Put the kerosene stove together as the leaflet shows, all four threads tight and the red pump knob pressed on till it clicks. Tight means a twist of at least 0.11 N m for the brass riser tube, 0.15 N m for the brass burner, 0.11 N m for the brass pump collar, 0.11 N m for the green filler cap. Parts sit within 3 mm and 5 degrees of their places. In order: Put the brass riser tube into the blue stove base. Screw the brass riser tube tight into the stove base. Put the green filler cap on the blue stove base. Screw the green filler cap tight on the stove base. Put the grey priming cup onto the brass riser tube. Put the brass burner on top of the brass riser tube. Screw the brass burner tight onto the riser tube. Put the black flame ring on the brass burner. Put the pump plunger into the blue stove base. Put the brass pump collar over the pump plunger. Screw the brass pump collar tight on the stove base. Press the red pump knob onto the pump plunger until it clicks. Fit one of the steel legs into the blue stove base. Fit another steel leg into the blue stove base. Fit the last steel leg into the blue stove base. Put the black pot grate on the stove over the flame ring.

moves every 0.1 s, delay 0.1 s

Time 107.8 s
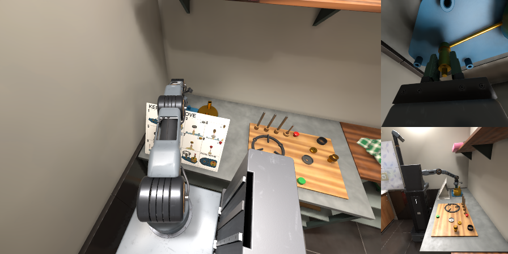C552 R484690436500600500583500444025e484607358 E425552

R500500499500506500500
R500500500500507500500
R501500500500507500500
R501500500500507500500
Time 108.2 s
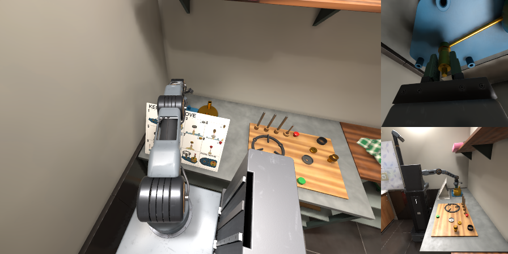C552 R484690436500600500577500437024e484607358 E425552

R501500500500507500500
R501499500500506500500
hold
hold
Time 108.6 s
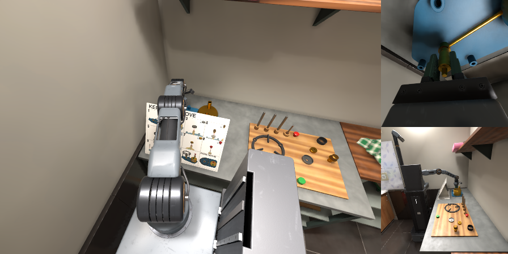C552 R484690436500600500572500431024e484607358 E425552

hold
R501499500500501500522
hold
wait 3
R499500499
